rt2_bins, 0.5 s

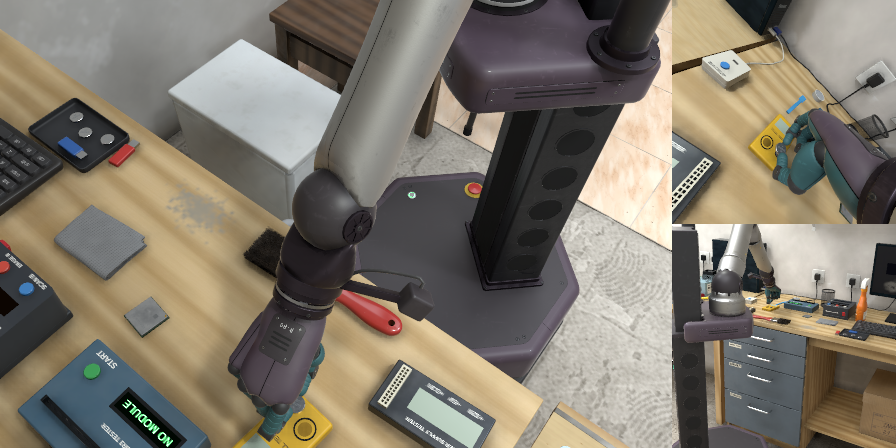R 393 521 39, 0 -1 -100, 59 81 0, 6, tips 17 32 107, 18 61 108, 6 45 65, -10 42 58, -22 41 52. Camera 380 781 719, -7 -58 -81, -99 11 1

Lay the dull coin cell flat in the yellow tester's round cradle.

0 125 134 124 128 128 130 255 128 128 128 128 128 128 128 128 128 128 128 128 128 128 128
